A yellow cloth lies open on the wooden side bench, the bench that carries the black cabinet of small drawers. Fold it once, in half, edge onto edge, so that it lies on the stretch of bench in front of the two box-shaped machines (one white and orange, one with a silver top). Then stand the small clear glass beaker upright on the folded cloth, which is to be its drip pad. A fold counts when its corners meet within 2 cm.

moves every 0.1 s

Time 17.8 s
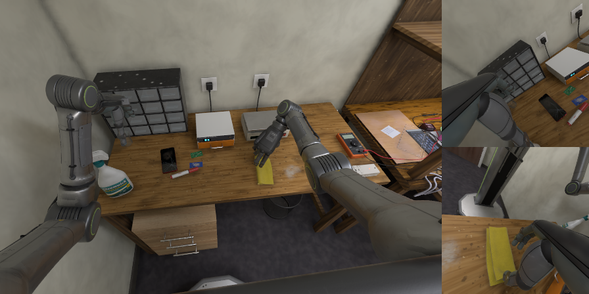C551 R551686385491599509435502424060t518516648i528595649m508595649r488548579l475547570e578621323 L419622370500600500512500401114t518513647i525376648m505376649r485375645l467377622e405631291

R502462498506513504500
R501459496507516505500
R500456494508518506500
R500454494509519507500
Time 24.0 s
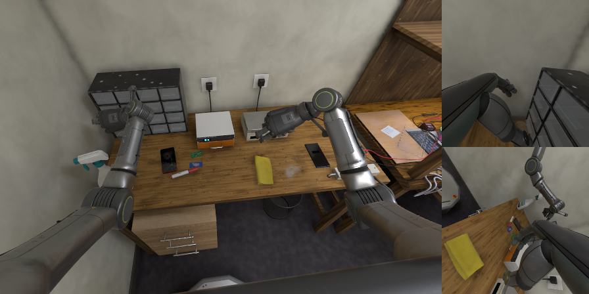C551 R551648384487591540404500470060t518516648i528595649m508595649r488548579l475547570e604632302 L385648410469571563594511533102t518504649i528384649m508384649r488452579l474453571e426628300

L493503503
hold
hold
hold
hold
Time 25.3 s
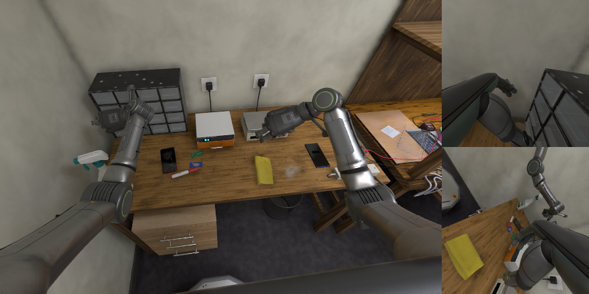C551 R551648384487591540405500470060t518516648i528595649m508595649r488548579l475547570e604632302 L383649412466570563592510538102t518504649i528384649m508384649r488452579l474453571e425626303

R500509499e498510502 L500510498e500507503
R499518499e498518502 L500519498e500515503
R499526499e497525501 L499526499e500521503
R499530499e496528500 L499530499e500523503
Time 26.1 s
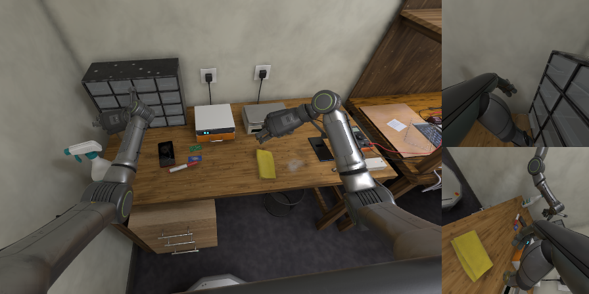C551 R551649384487591540404500470060t518516648i528595649m508595649r488548579l475547570e603633301 L383651411466570563592510538102t518504649i528384649m508384649r488452579l474453571e425626302

R500523499e498524502 L499524499e500522503
R500523499e498524502 L499523499e500522503
R499523499e498524503 L499522499e500522504
R499522499e498525503 L499522498e500522503
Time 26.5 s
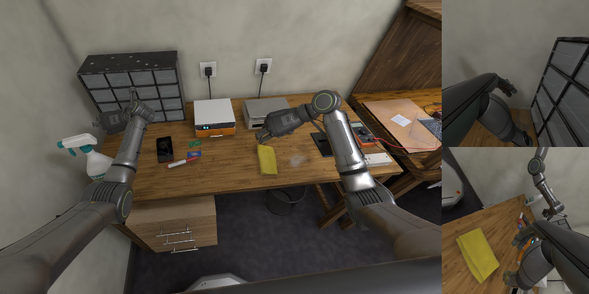C551 R551649384487591540404500470060t518516648i528595649m508595649r488548579l475547570e603633301 L383651411466570563592510538102t518504649i528384649m508384649r488452579l474453571e425626302

R499519499e499523504 L500519498e500522504
R500512499e499517504 L500513499e500516504
hold
hold
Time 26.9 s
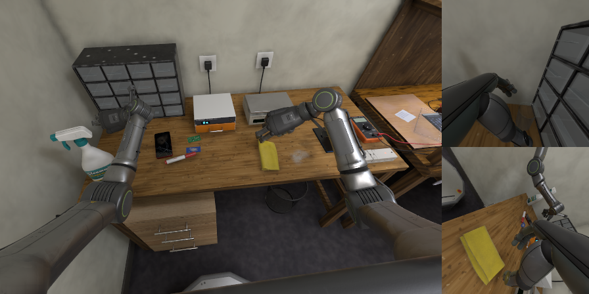C551 R551647384487591540405500470060t518516648i528595649m508595649r488548579l475547570e604632302 L383649411466570563592510538102t518504649i528384649m508384649r488452579l474453571e425626302

L499499498
hold
hold
hold
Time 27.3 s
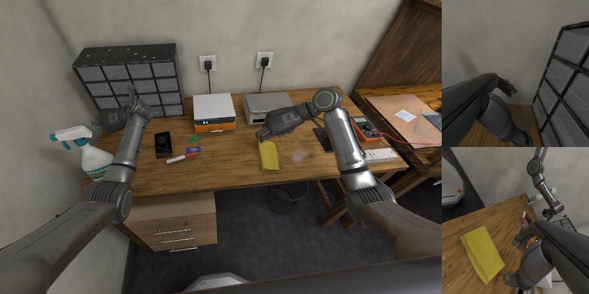C551 R551648384487591540405500470060t518516648i528595649m508595649r488548579l475547570e604632302 L383649412466570563592510538102t518504649i528384649m508384649r488452579l474453571e425626303

L495505501
L490510503
L488513505501499499500
L490512506
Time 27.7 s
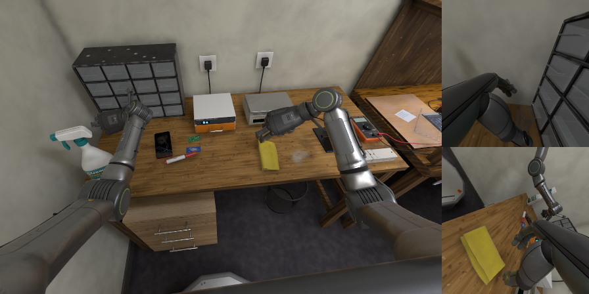C551 R551648384487591540405500470060t518516648i528595649m508595649r488548579l475547570e604632302 L380653413466570563592510539102t518504649i528384649m508384649r488452579l474453571e424625304

L493511508
L494510508500500500500
L495510508
L495509508
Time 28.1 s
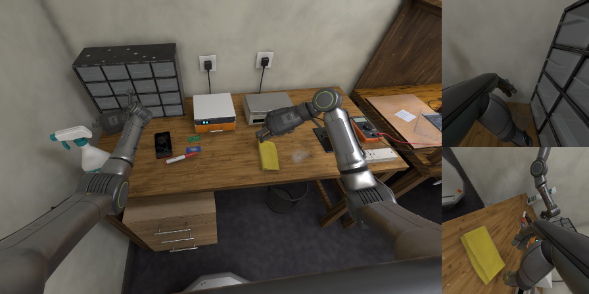C551 R551648384487591540404500470060t518516648i528595649m508595649r488548579l475547570e604632302 L378657416466570563592509539102t518504649i528384649m508384649r488452579l474453571e423622307

L494509508
L494510508
L494509508
L495509507
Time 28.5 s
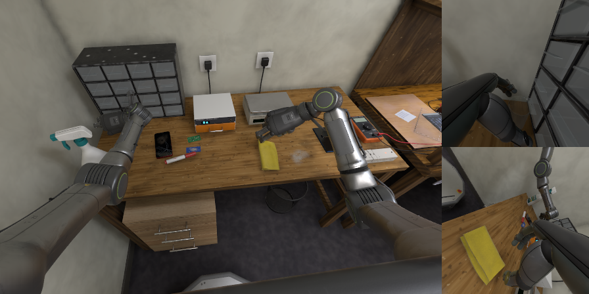C551 R551648384487591540404500470060t518516648i528595649m508595649r488548579l475547570e604632302 L376661420466570563592510539102t518504649i528384649m508384649r488452579l474453571e423617311

hold
hold
hold
hold
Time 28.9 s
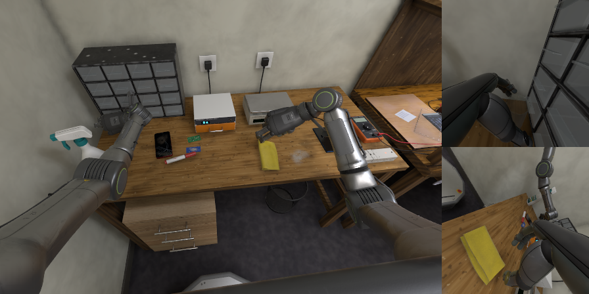C551 R551648384487591540405500470060t518516648i528595649m508595649r488548579l475547570e604632302 L376662421466570563592509539102t518504649i528384649m508384649r488452579l474453571e423614313

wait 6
Lt500499500i500502500m500504500
Lt500497500i500504500m500505500
Li500504500m500505500
Lt500498499i500504500m500505500
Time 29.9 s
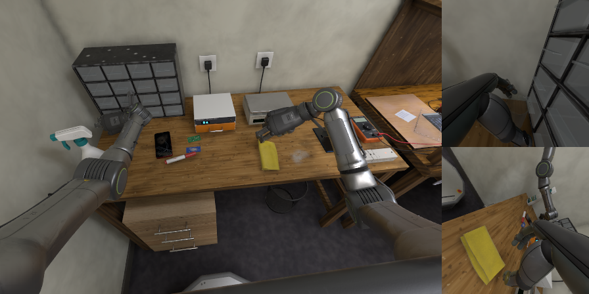C551 R551648384487591540405500470060t518516648i528595649m508595649r488548579l475547570e604632302 L376662421466570563592509539095t518502649i528388650m508389649r488452579l474453571e423614313

Lt500498499i500504500m500505500
Lt500497500i500504500m500505500
Lt500495500i500504500m500505500
Lt500494500i500504500m500505500
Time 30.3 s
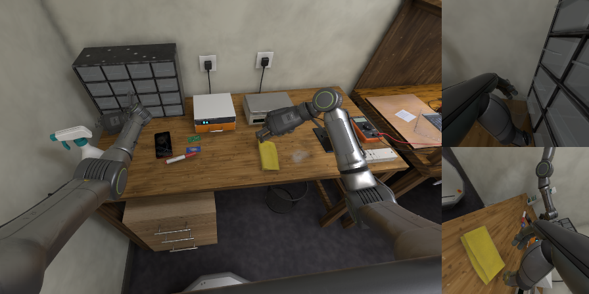C551 R551648384487591540405500470060t518516648i528595649m508595649r488548579l475547570e604632302 L376662421466570563592509539088t518499648i528392649m507394649r488452579l474453571e423614313

Li500504500m500505500
Lt500495500i500504500m500505500
Lt500495500i500504500m500505500
Lt500495500i500504500m500505500
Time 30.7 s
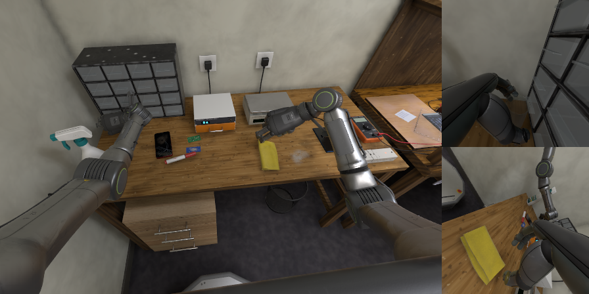C551 R551648384487591540405500470060t518516648i528595649m508595649r488548579l475547570e604632302 L376662421466570563592509539074t518491648i528398649m507402649r488452579l474453571e423614313

Lt500495500i500504500m500505500
Lt500495500i500504500m500505500
Lt500495500i500504500m500505500
Lt500495500i500505500m500505500
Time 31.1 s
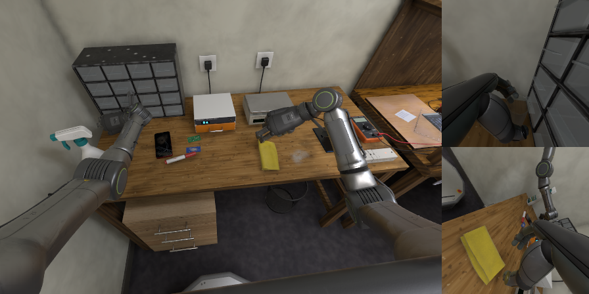C551 R551648384487591540405500470060t518516648i528595649m508595649r488548579l475547570e604632302 L376662421466570563592509539062t518485648i528403649m507408649r488452579l474453571e423614313

Lt500496500i500505500m500505500
Lt500496500i500505500m500505500
Lt500496500i500505500m500505500
Lt500501500i500506500m500500499
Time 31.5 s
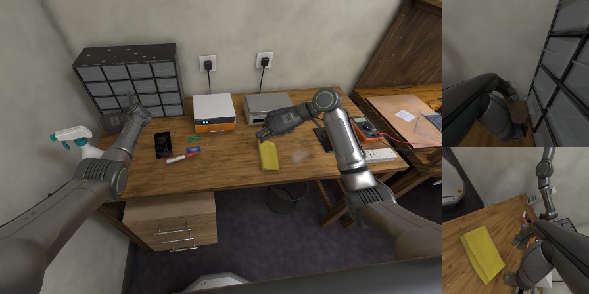C551 R551648384487591540405500470060t518516648i528595649m508595649r488548579l475547570e604632302 L376662421466570563592509539053t518482648i528409649m507412650r488452579l474453571e423614313

Li500506500m500499500
Li500506500
Lt500497500i500502500m500501500
Lt500491499i500503499m500504499r500500498l501500499
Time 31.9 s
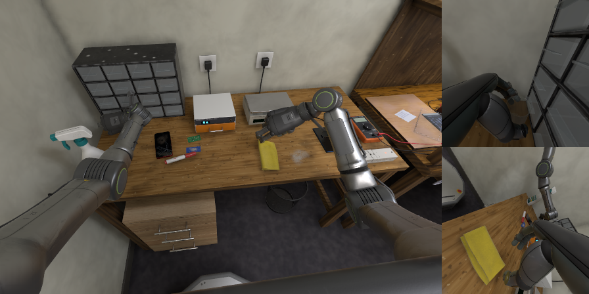C551 R551648384487591540405500470060t518516648i528595649m508595649r488548579l475547570e604632302 L376662421466570563592509539053t518484648i528415650m507412649r488452579l474453571e423614313

Lt500485498i500505498m500506498r500500496l501500497
Lt501485498i499507498m500506498
Lt501486498i499508498m500507498r500500496l501499497
Li499508499r500500497l501499497
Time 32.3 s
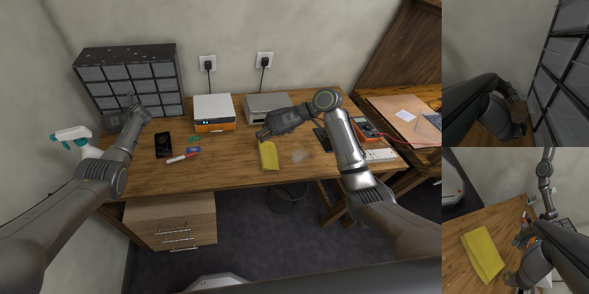C551 R551648384487591540405500470060t518516648i528595649m508595649r488548579l475547570e604632302 L376662421466570563592509539049t518480648i528414649m507414648r488452575l475453567e423614313

Lr500500497
Lm500506499r500500497l500500497
hold
Lr500499497l500500497
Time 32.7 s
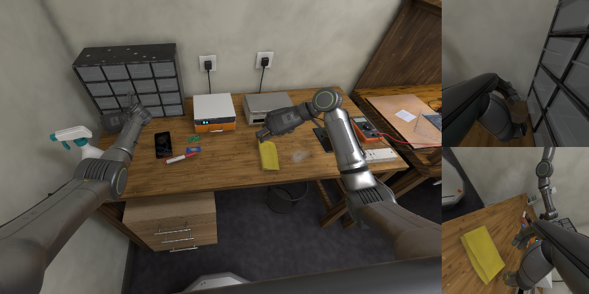C551 R551648384487591540405500470060t518516648i528595649m508595649r488548579l475547570e604632302 L376662421466570563592509539049t518480648i528415649m508414649r489452571l475452564e423614313

L501493495
L504484490r500499497l500499498
L508475485500501500500
L512470481500502500500t502486498r499499498l500499499
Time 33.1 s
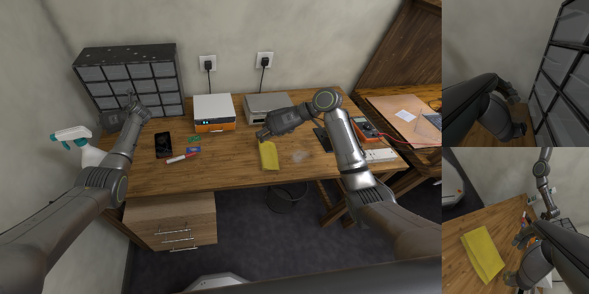C551 R551648384487591540405500470060t518516648i528595649m508595649r488548579l475547570e604632302 L378656418467570563592509538047t518480648i528416649m508414649r489451568l474451561e423618309

L519473481500506500500t502486498m500508498r499498499l500499499
L528480482500512500500
L537488484500518500500
L542492485501521501500
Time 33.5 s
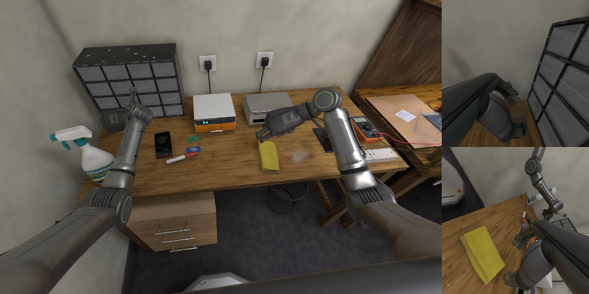C551 R551648384487591540405500470060t518516648i528595649m508595649r488548579l475547570e604632302 L388650412477571567597509524047t519480648i528416649m508414649r488450567l474450560e425629299

L545494485501523501500
L545495485501524500500
L545495485501524500500
L545495486501524500500
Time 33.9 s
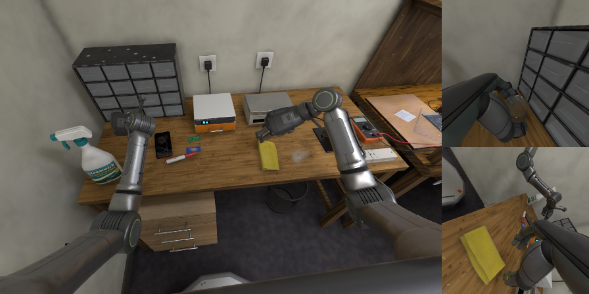C551 R551648384487591540405500470060t518516648i528595649m508595649r488548579l475547570e604632302 L405648408496570571599510497047t519480648i528416649m508414649r488450567l474450560e431639287

R499499499 L545495486501524500500
L545496487500524500500
L545496487500524500500
L545496487501524500500
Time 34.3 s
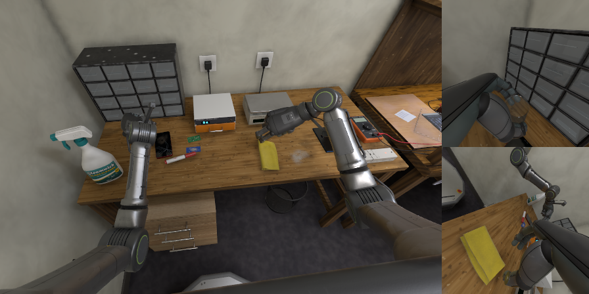C551 R551648384487591540405500470060t518516648i528595649m508595649r488548579l475547570e604632302 L420647404513570570596510472047t519480648i528416649m508414649r488450567l474450560e437645278

L544496487501524499500
L543497487501524499500
L541497488500524499500
L539498488500525499500
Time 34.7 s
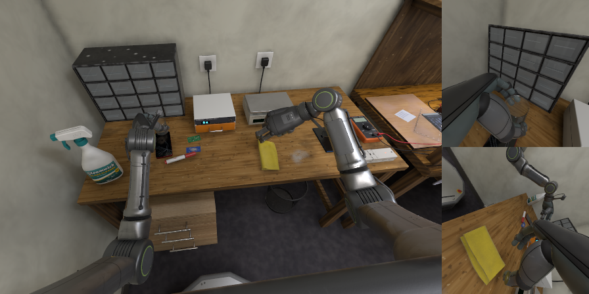C551 R551648384487591540405500470060t518516648i528595649m508595649r488548579l475547570e603632302 L437646400534570563582510444047t519480648i528416649m508414649r488450567l474450560e441648272

L538498488500525499500
L536499487500525499500
L535499487500524499500
L533499487501524499500
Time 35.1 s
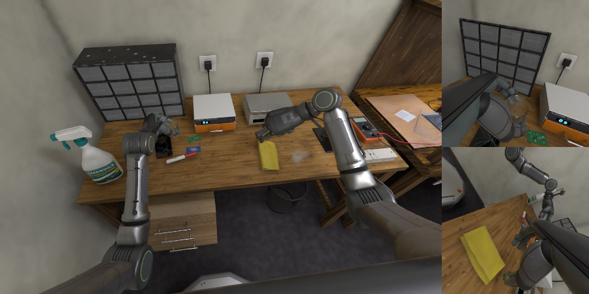C551 R551648384487591540405500470060t518516648i528595649m508595649r488548579l475547570e603632302 L451646395550570550563510423047t519480648i528416649m508414649r488450567l474450560e440649269

L532500487500524499500
L530502487500525499500
L529502487500525500500
L529502488500525500500
